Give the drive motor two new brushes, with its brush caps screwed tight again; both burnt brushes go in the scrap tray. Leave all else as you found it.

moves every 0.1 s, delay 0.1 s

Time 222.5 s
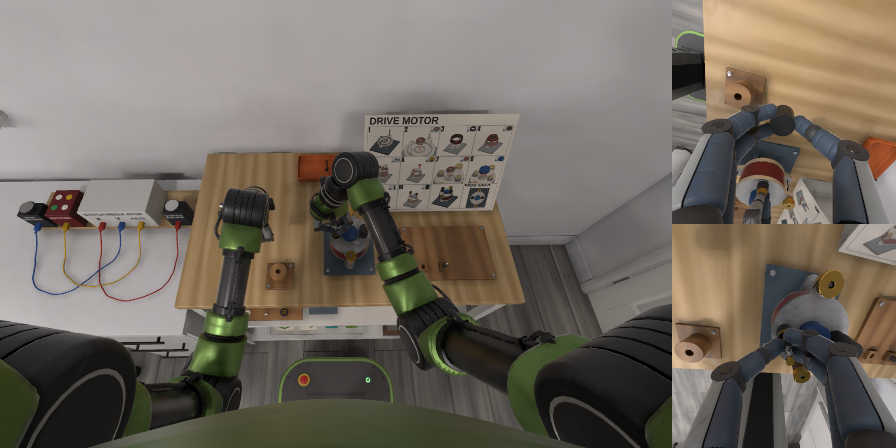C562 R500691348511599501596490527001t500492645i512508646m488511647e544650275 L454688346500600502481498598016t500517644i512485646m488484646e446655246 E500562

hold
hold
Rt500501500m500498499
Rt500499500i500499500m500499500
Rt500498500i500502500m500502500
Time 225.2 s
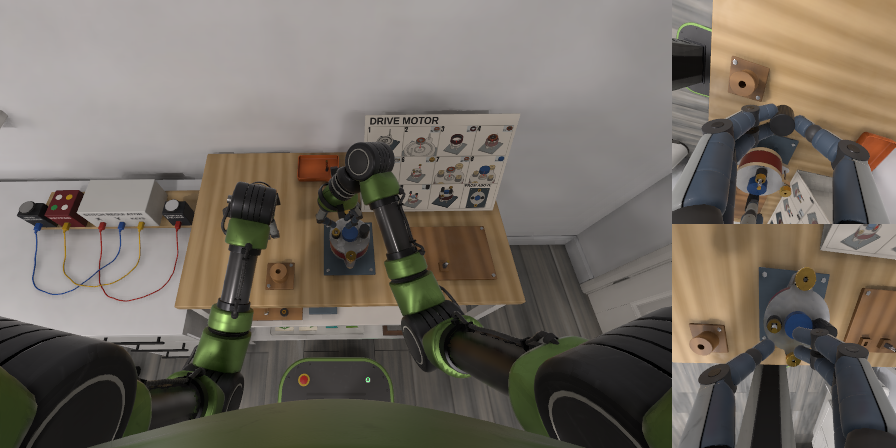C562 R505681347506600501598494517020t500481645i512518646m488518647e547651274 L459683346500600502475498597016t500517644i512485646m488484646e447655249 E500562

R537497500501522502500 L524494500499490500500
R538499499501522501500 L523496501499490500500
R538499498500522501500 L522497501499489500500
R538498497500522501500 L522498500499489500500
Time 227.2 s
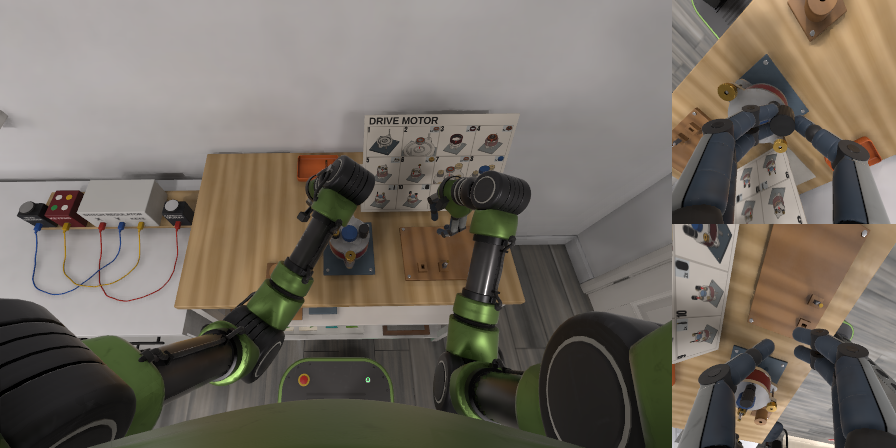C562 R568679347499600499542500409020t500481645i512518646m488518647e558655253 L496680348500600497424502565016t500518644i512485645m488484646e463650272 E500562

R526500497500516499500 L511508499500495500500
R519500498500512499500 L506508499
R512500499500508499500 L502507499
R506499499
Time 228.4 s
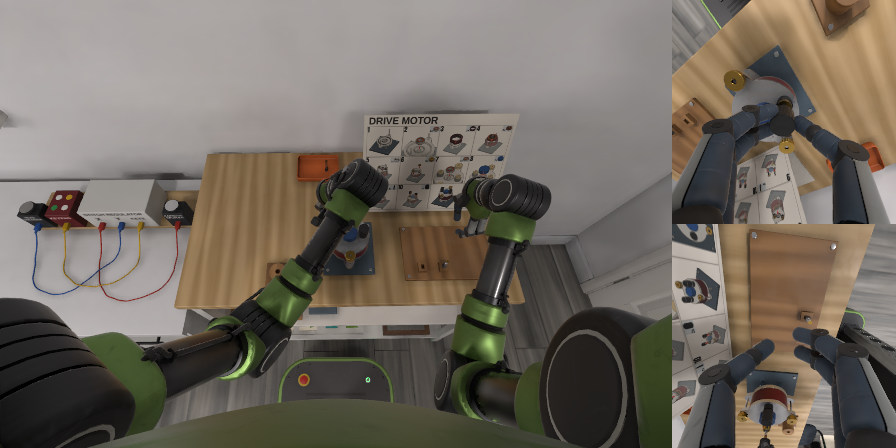C562 R578679346500600499522499402020t500481645i512518646m488518647e558655253 L500684348500600497420502560016t500518644i512485645m488484646e464650273 E500562

hold
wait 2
L499500499
L500501499
L500503499
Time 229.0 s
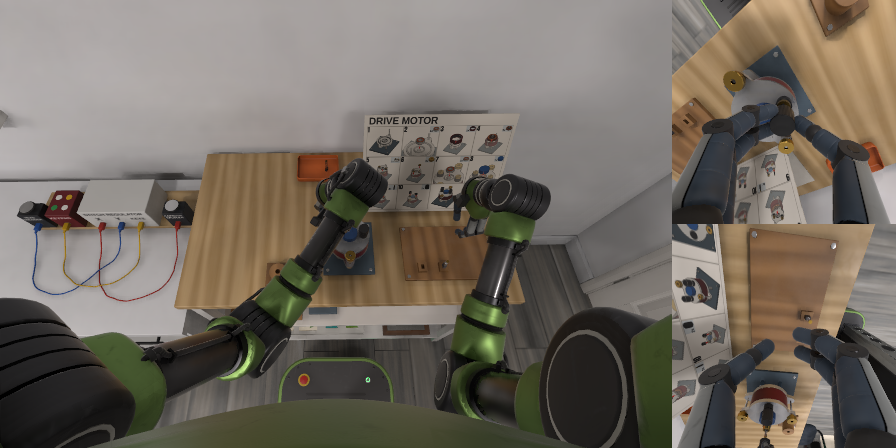C562 R578679346500600499522499402020t500481645i512518646m488518647e558655253 L500684348500600497420502560016t500518644i512485645m488484646e464650273 E500562

L500504499
L499505499500500499500
L499506499
L498506499
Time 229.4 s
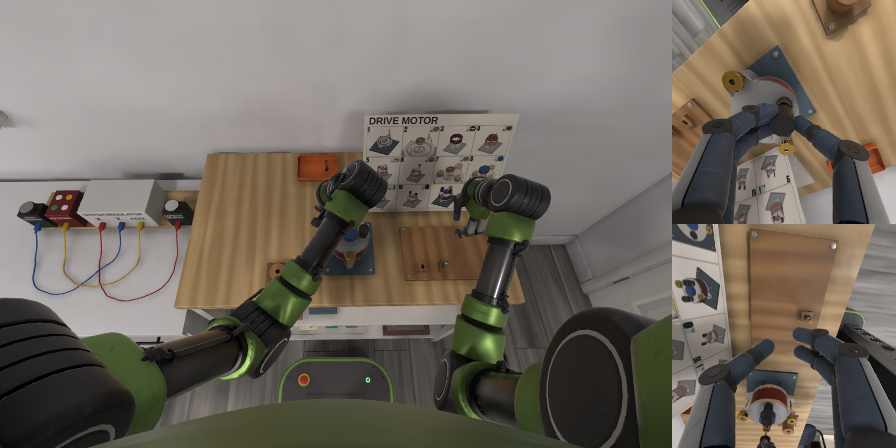C562 R578679346500600499522499402020t500481645i512518646m488518647e558655253 L500685348501600496420503560016t500518644i512485645m488484646e464650272 E500562

L499507499500500499500
L499507499
L499506499
L499505499
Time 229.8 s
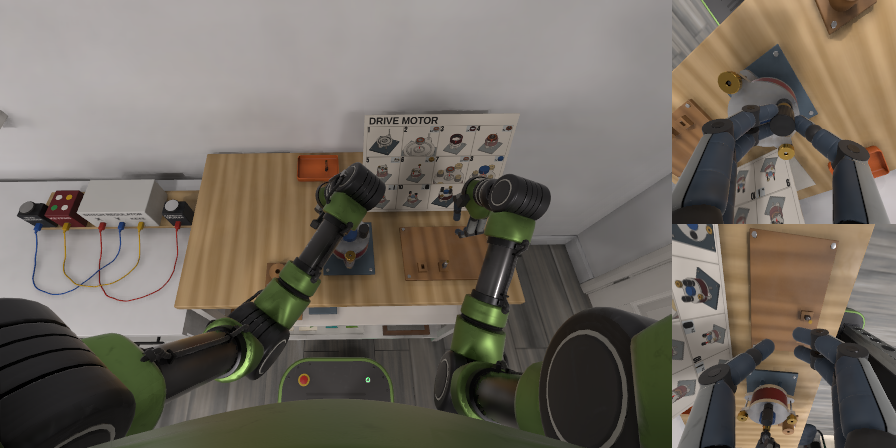C562 R578679346500600499522499402020t500481645i512518646m488518647e558655253 L500688348501600496420503560016t500518644i512485645m488484646e464650272 E500562

L499504499501501499500
L500504499
L499504499
L499504498500500500500
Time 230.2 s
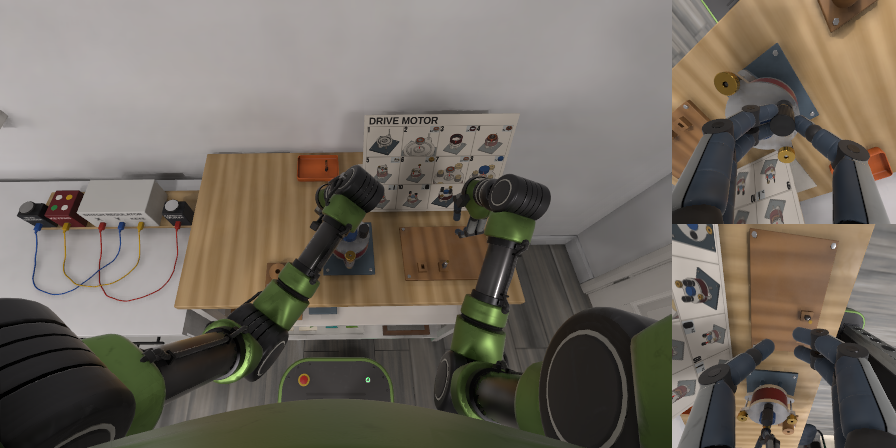C562 R578679346500600499522499402020t500481645i512518646m488518647e558655253 L500689348502600497421504561016t500518644i512485645m488484646e463650271 E500562

L499504499
L499499499t500475489i500523488m500524488
Lt500474488i500524487m500525487
Li500524488
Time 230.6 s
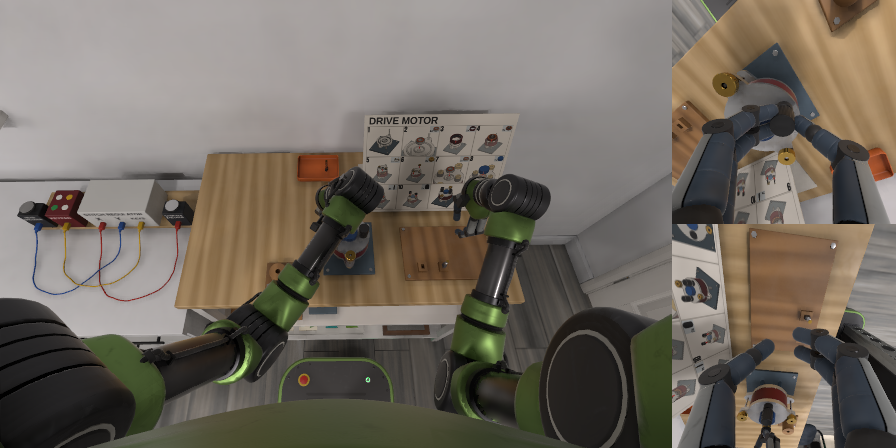C562 R578679347500600499522499402020t500481645i512518646m488518647e558655253 L500690348502600497421503561015t500518644i512485645m488485645e463650271 E500562

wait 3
Lt500476490i500522489m500523488
Lt500482494i500518492m500519491
Lt500483494
Lt500482494m500518492
hold
L499500500
L500500500500507500500
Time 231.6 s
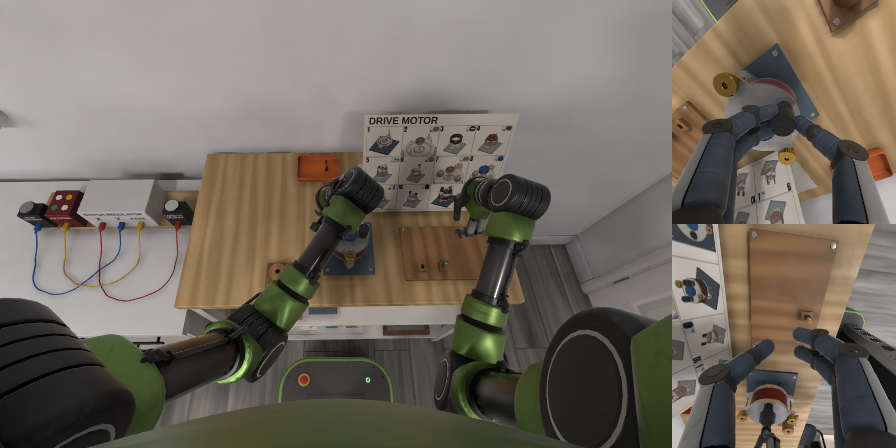C562 R578679346500600499522499402020t500481645i512518646m488518647e558655253 L500690348502600497421503561016t500518645i512485645m488485645e463650271 E500562

L500501500500514500500t500480492m500519491
L500501499500521499500t500477490i500521490m500521490
L500501499500523499500t500474488i500523489m500523489
L500501499500524499500t500473487i500524488m500524488
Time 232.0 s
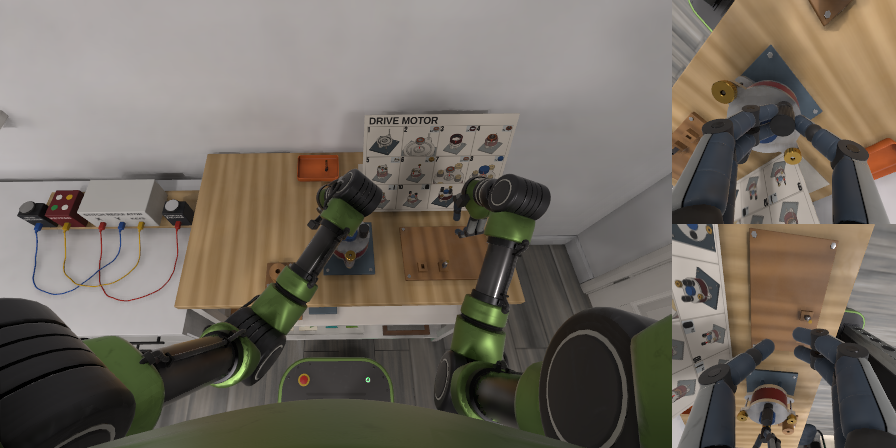C562 R578679347500600499522499402020t500481645i512518646m488518647e558655253 L500690348501600497434503575016t500518645i512485645m488485645e462651269 E500562

L500501499500524500500
L500500499500525500500
L500500499500525500500
L500501499500525499500
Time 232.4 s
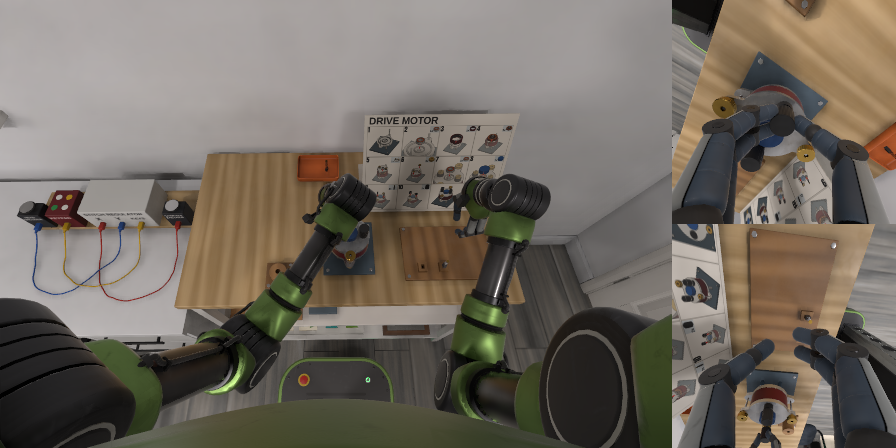C562 R578679347500600499522499402020t500481645i512518646m488518647e558655253 L500690348500600496454503589015t500518645i512486645m488485645e460652267 E500562

L500501499500524499500
L500500499500524500500
L500500499500524500500
L500501499500524500500
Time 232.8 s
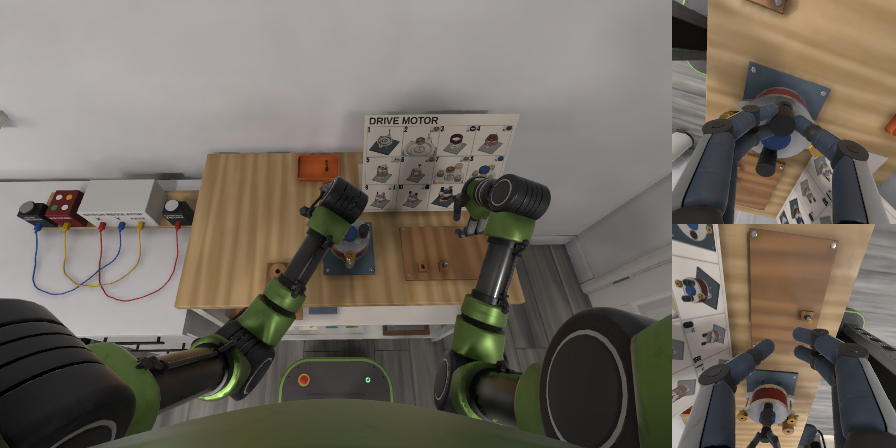C562 R578679347500600499522499402020t500481645i512518646m488518647e558655253 L500690349499600496480503598015t500518645i512486645m488485645e458653264 E500562

L500501499500524500500
L500500499500524500500
L500500499500524500500
L500500499500518499500
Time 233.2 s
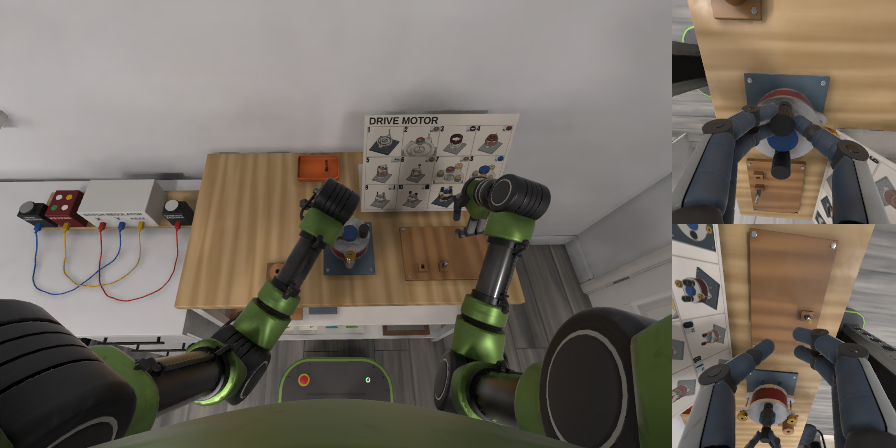C562 R578679347500600499522499402020t500481645i512518646m488518647e558655253 L500690349498600497511503599015t500518645i512486645m488485645e455654262 E500562

L500501499
hold
hold
hold
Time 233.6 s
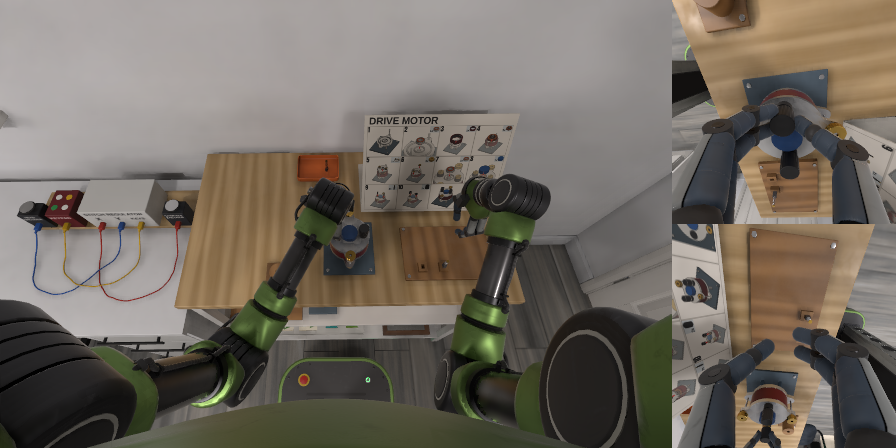C562 R578679347500600499522499402020t500481645i512518646m488518647e558655253 L500690349499600497520503598015t500518645i512486645m488485645e455654262 E500562

L500499499500500500500
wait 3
Lt500475489i500522490m500522490
Lt500488496i500510496m500510496
Lt500501500i500499500m500499500
Lt500502500i500498500m500498500
L500500499t500503500i500498500m500497500
Lt500503500i500497500m500497500
Lt500503500i500497500m500497500
hold
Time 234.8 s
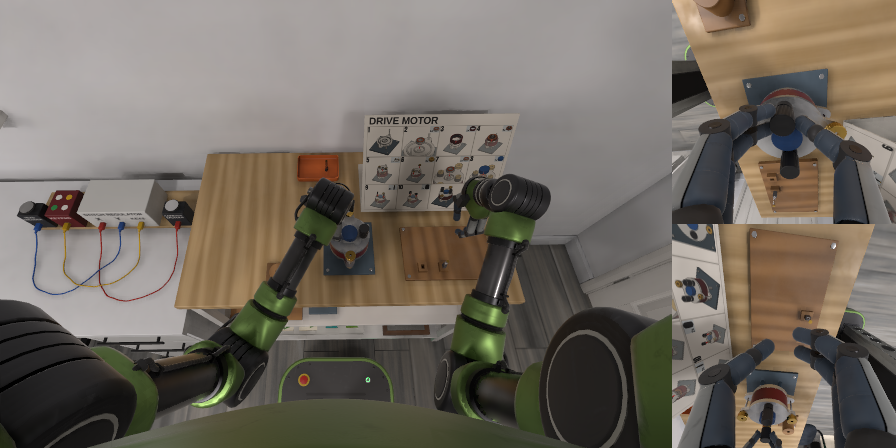C562 R578679346500600499522499402020t500481645i512518646m488518647e558655253 L500690349499600497520503598025t500522645i512481646m488480646e455654262 E500562

Lt500501500
Li500498500m500498500
Lt500501500i500497500m500498500
Lm500497501
Li500498501
hold
Lt500501500
L499500499500499500500
L499500498500497500500
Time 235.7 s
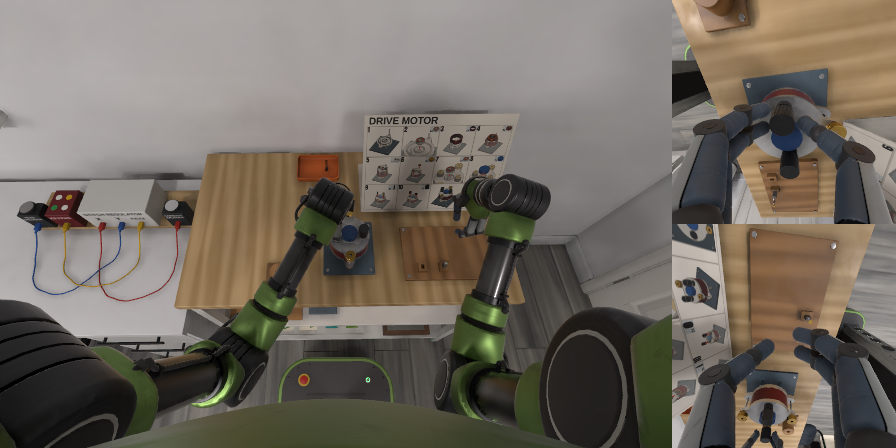C562 R578679346500600499522499402020t500481645i512518646m488518647e558655253 L500690349499600497520503598031t500524645i512477647m488477647e455654262 E500562

L499500498500493500500
L499500498501489501500
L499499499501485501500
L499499499501481501500
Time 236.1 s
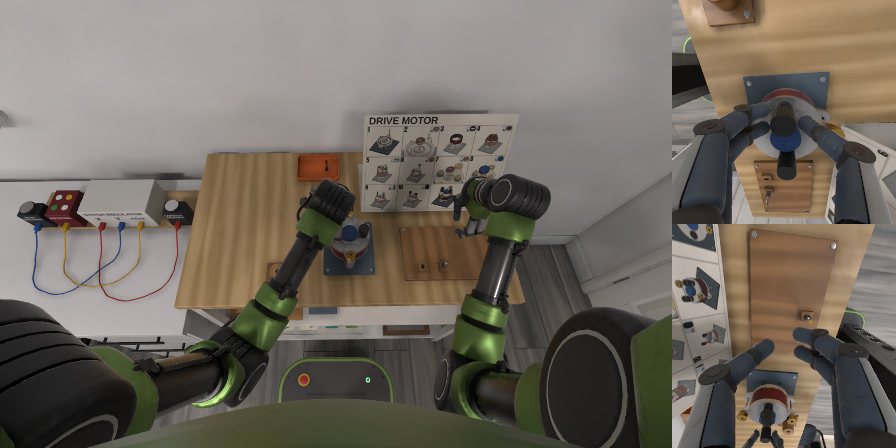C562 R578679346500600499522499402020t500481645i512518646m488518647e558655253 L500690349498600497511503599031t500525645i512477647m488477647e455654262 E500562

L499499499501477500500
L499500499502476500500
L500500499502475500500
L500499499502476501500
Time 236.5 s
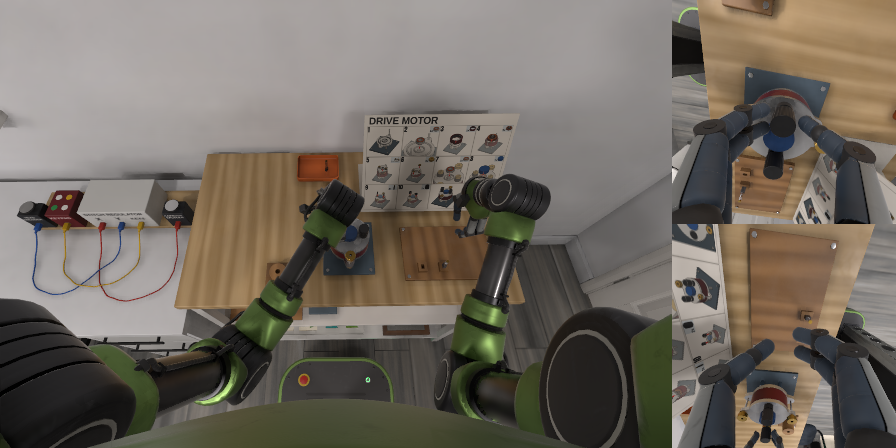C562 R578679346500600499522499402020t500481645i512518646m488518647e558655253 L500690348499600498486502599031t500525645i512477647m488477647e456653263 E500562

L500499499501475501500
L499499498501475501500
L499500498501475500500
L499499498501476500500
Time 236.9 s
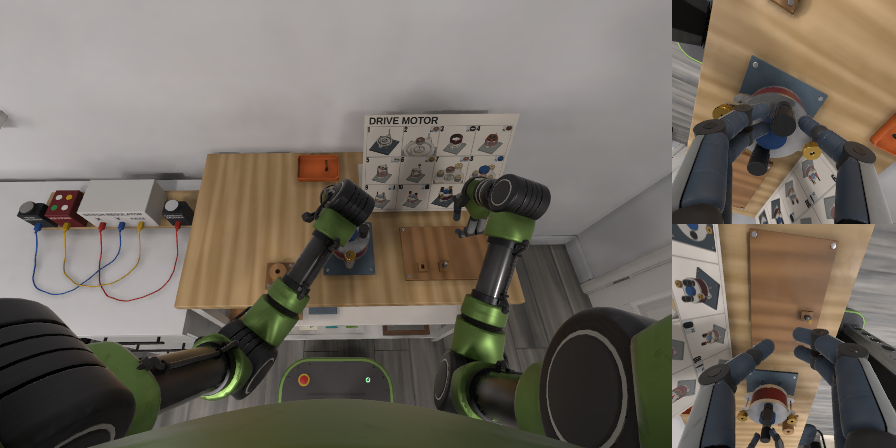C562 R578679346500600499522499402020t500481645i512518646m488518647e558655253 L500690348499600499455500589031t500525645i512477647m488477647e459653265 E500562

L499499499501476500500
L499499499501476500500
L499499498501478500500
L499499498501481500500
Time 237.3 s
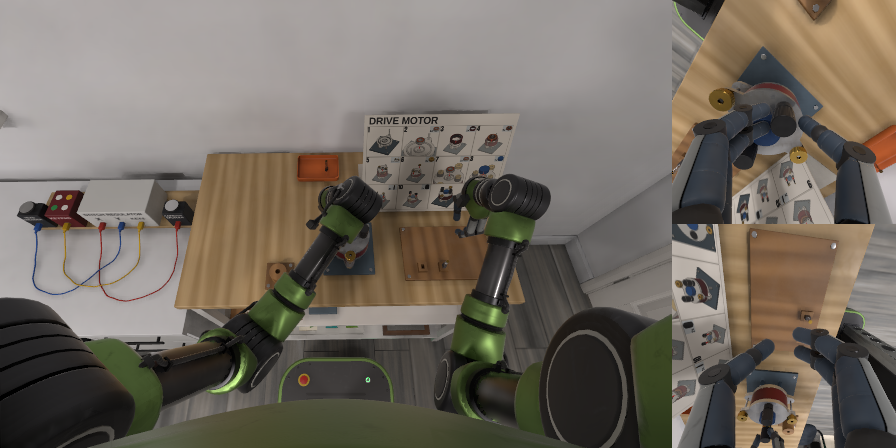C562 R578679346500600499522499402020t500481645i512518646m488518647e558655253 L500690348499600500435499576031t500525645i512477647m488477647e461652267 E500562

L499499498501485500500
L499500498500490500500
L499500499500494500500
L500499499
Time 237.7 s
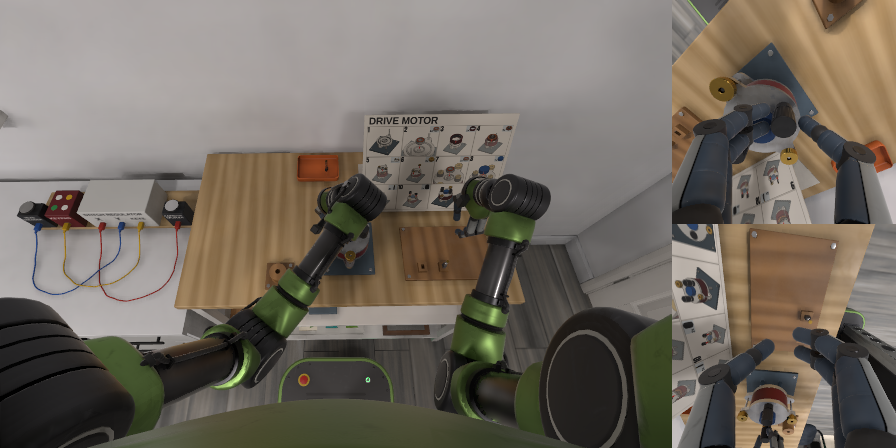C562 R578679346500600499522499402020t500481645i512518646m488518647e558655253 L500690348499600501423499564031t500525645i512477647m488477647e463651269 E500562

hold
hold
hold
Lt500496500i500506500m500505500
hold
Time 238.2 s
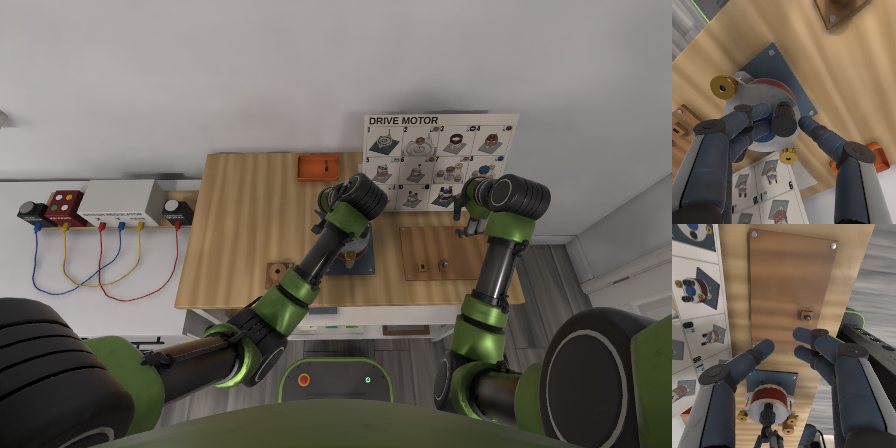C562 R578679346500600499522499402020t500481645i512518646m488518647e558655253 L500690348499600501422499563030t500524645i512478647m488477647e463651269 E500562

Lm500505500
Lt500496501i500506500m500505500
Lt500501500i500506500m500505500
Li500506500m500505500
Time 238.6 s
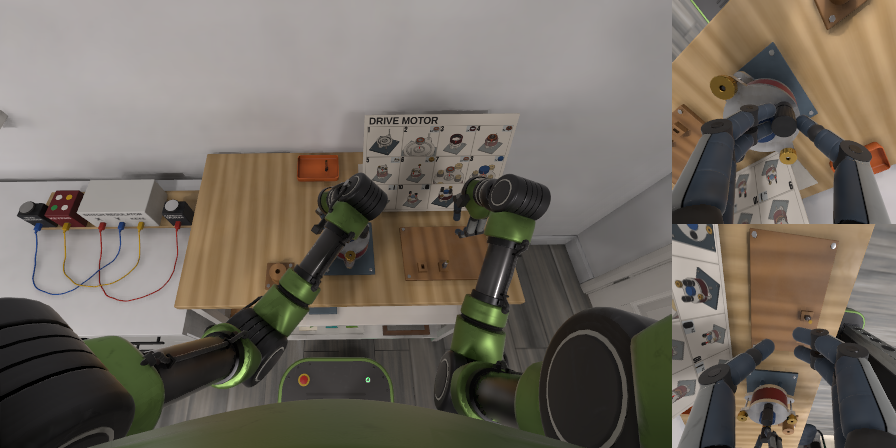C562 R578679346500600499522499402020t500481645i512518646m488518647e558655253 L500690348499600501422499563021t500521646i512484647m488482647e463651269 E500562

Lt500497499i500502499m500502499
Lt500493498i500504498m500504498
Lt500489497i500506497m500506497
hold
hold
Lt500491497
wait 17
L499499499500502500500
L499499499500508500500
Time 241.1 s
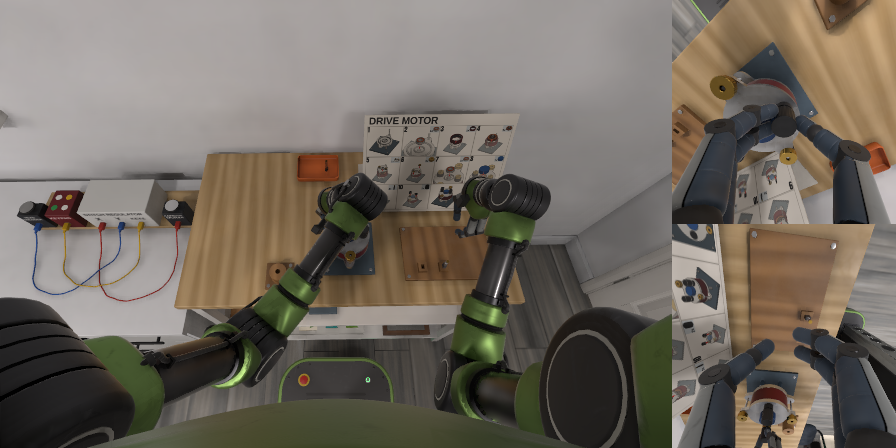C562 R578679346500600499522499402020t500481645i512518646m488518647e558655253 L500690348499600501422499563018t500520645i512485647m488484646e463651269 E500562

L499499499500514500500
L499499499500518500500
L499499499500519500500
L499500499500520500500
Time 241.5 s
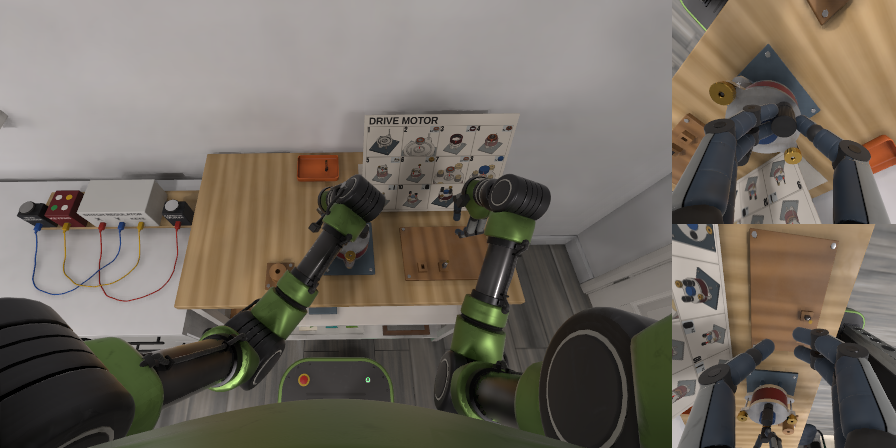C562 R578679346500600499522499402020t500481645i512518646m488518647e558655253 L500690348499600501433499574018t500520645i512485647m488484646e461652267 E500562

L500499499500520500500
L500499498501520500500
L500499498501520500500
L499499499500520499500
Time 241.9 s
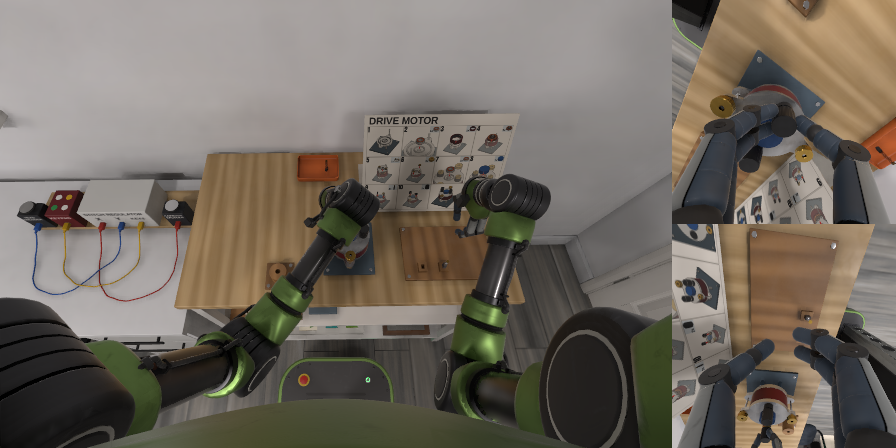C562 R578679346500600499522499402020t500481645i512518646m488518647e558655253 L500690348499600501449499586018t500520645i512486647m488484646e459652265 E500562

L499499499500520499500
L499499499500520499500
L499500499500520500500
L499499499500520500500
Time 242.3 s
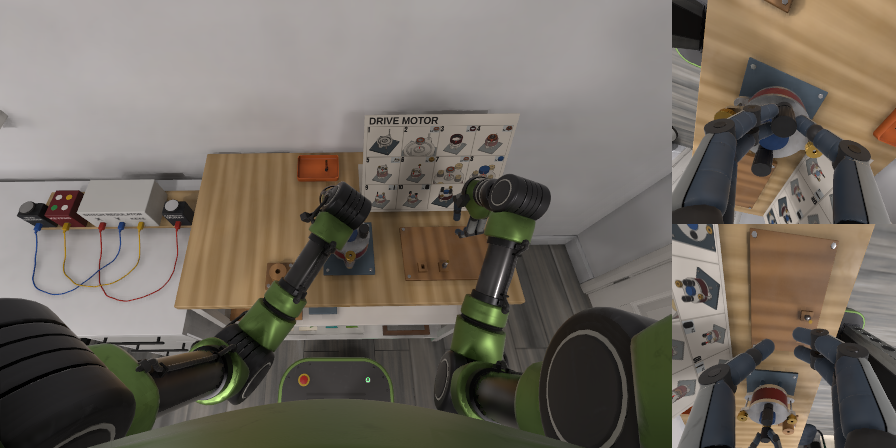C562 R578679346500600499522499402020t500481645i512518646m488518647e558655253 L500690348500600501473499596018t500520645i512486647m488484646e456653262 E500562

L499499498500520500500
L499499498501518500500
L500500499501513500500
hold
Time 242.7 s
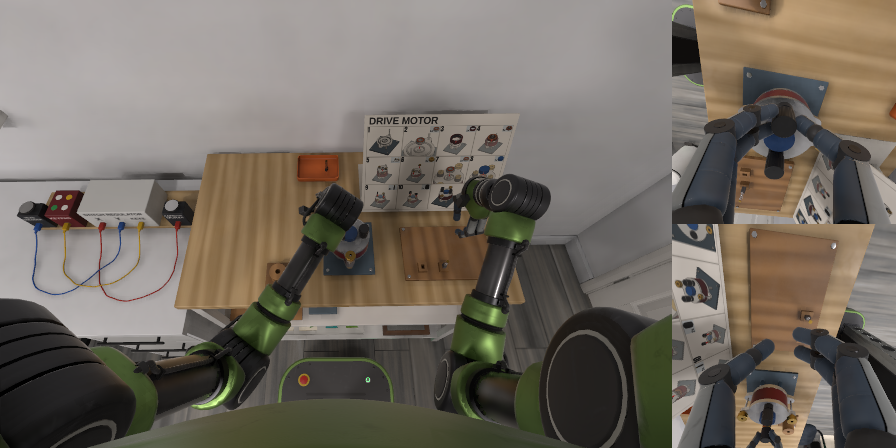C562 R578679346500600499522499402020t500481645i512518646m488518647e558655253 L499690348499600501495499600018t500520645i512486646m488484646e455654260 E500562

hold
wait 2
Lt500494499i500504499m500504499
Lt500499500i500501500m500501500
Lt500501500i500499500m500499500
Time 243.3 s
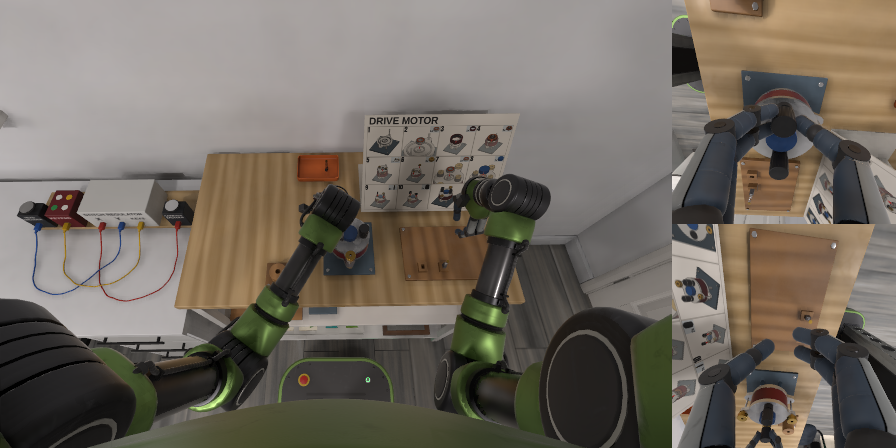C562 R578679346500600499522499402020t500481645i512518646m488518647e558655253 L500690348500600501499499600020t500521645i512485647m488483647e455654260 E500562

Lt500502500i500498500m500497500
Lt500503500i500496500m500496500
hold
hold
Lt500499500i500496500m500498500
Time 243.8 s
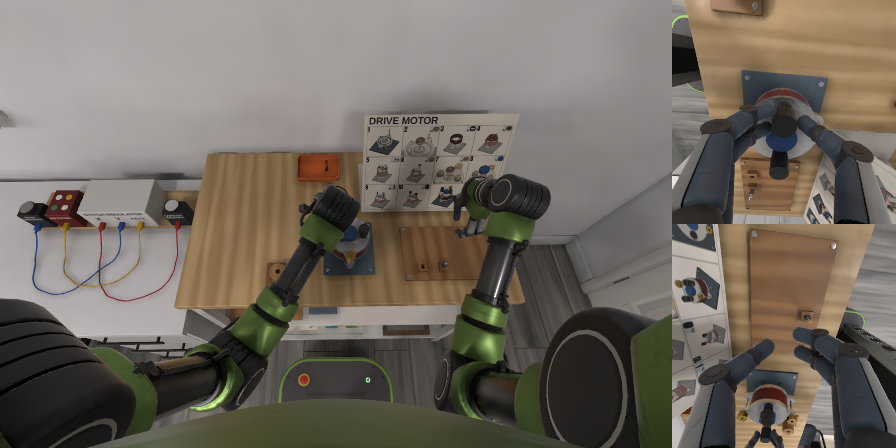C562 R578679346500600499522499402020t500481645i512518646m488518647e558655253 L500690348500600501499499600026t500524646i512481647m488479647e454654260 E500562

L499499499t500499500
hold
hold
Lt500501500
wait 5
L499499499500497500500
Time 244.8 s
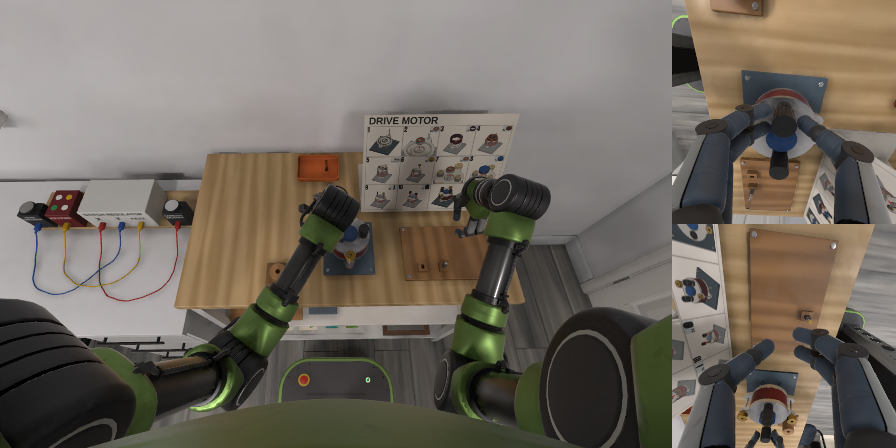C562 R578679346500600499522499402020t500481645i512518646m488518647e558655253 L500690348500600501499499600028t500524646i512478647m488478647e454654260 E500562

L500499499500487500500
L500499499500477500500
L500499499500470500500
L500500500500467500500
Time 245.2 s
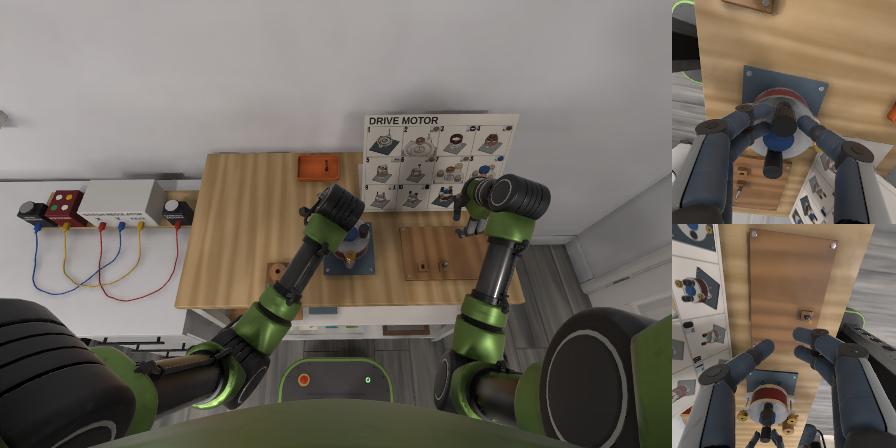C562 R578679346500600499522499402020t500481645i512518646m488518647e558655253 L500690348499600501483499598028t500524646i512478647m488478647e455654261 E500562

L500500500500467500500
L500499500501467500500
L500499499500467501500
L499499499500466501500
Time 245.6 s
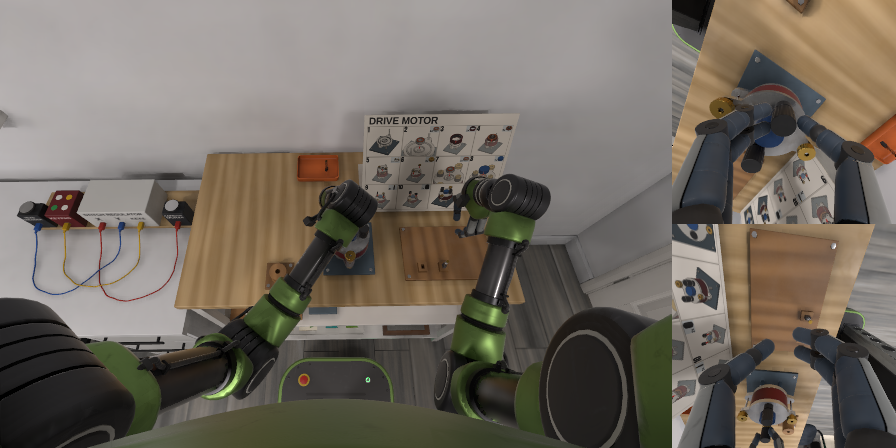C562 R578679346500600499522499402020t500481645i512518646m488518647e558655253 L500690348499600501447499585028t500524646i512478647m488478647e459653265 E500562

L500499499500469501500
L500499499500479500500
hold
L499499499500497500500
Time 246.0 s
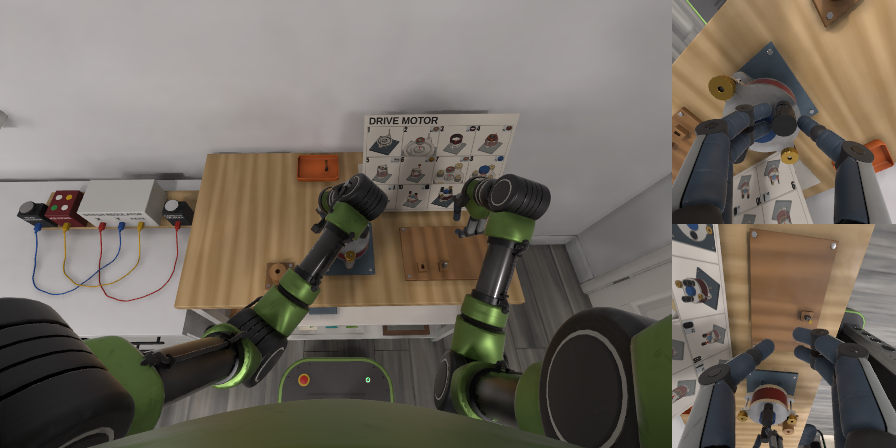C562 R578679346500600499522499402020t500481645i512518646m488518647e558655253 L500690348499600501423498564028t500524646i512478647m488478647e463651269 E500562

hold
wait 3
Lt500495500i500506500m500505500
hold
Lt500495500m500505500
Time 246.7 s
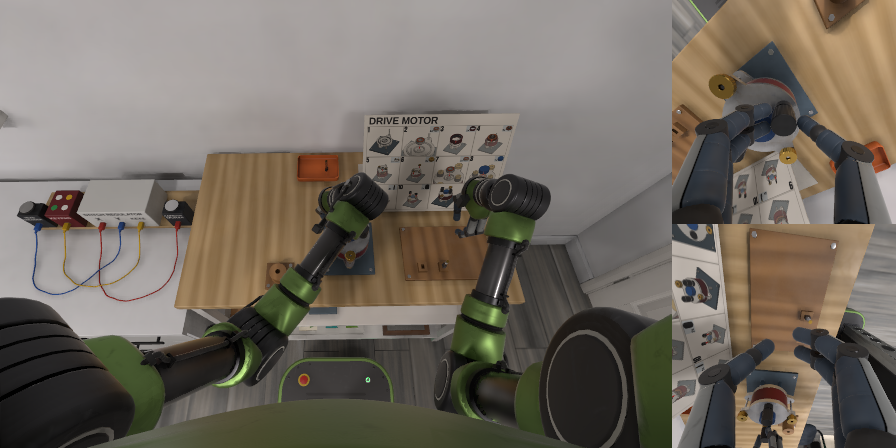C562 R578679346500600499522499402020t500481645i512518646m488518647e558655253 L500690348498600501423498563027t500523646i512479647m488479647e463651270 E500562

Lt500500499i500506500m500505500
Li500501500m500505500
Lt500497499i500503499m500501499
Lt500493499i500505498m500503499
Lt500491498i500506498m500504498
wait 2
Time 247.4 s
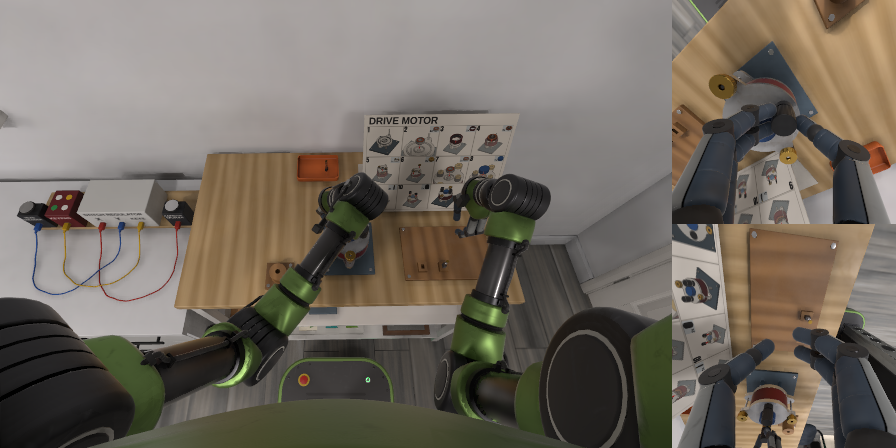C562 R578679346500600499522499402020t500481645i512518646m488518647e558655253 L500690348498600501423498563019t500519645i512484647m488484646e463651270 E500562

Li500506498
hold
hold
Lm500505498
hold
Lt500492497
hold
Li500507497
hold
Lm500506498
Lt500491497
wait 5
L500499498500505500500
L500499498500519500500
L500499498500534500500
L499499499500545500500
